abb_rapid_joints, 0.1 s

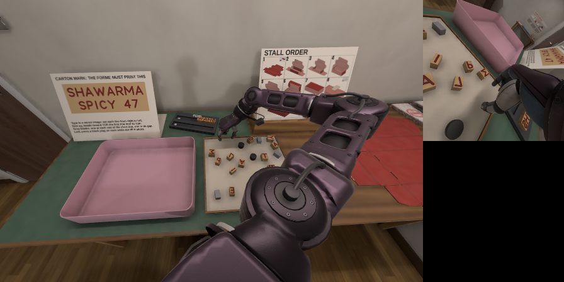R joints 86 105 -100 104 122 -58 -68, 321 -416 74, 1 -1 -100, 59 81 0, 27, tips 13 12 104, 13 66 106, 6 37 62, -9 34 56, -18 32 50. Torso joints 605. Base. Head -49 49. Camera 101 -63 523, 43 -50 -75, -76 -65 0
MoveAbsJ [86.3,104.6,-99.9,104.1,122.1,-57.7,-68.4], vmax, fine, tool0;
g_MoveTo 26.6;
Set_thumb [13.0,12.4,104.4];
Set_index [12.5,66.4,105.5];
Set_middle [5.6,36.8,62.3];
Set_ring [-8.6,33.8,55.9];
Set_little [-18.2,32.5,50.2];
Set_torso [604.7];
Set_base [0.0,0.0,0.0];
Set_head [-49.3,48.6];

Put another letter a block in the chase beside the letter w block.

MoveAbsJ [86.3,104.9,-99.9,103.8,125.4,-68.9,-84.5], vmax, fine, tool0;
g_MoveTo 26.8;
Set_thumb [12.9,12.6,104.4];
Set_index [12.6,66.7,105.4];
Set_middle [5.6,36.8,61.8];
Set_little [-18.0,32.5,50.3];
Set_base [0.1,0.2,0.0];
Set_head [-49.1,48.6];
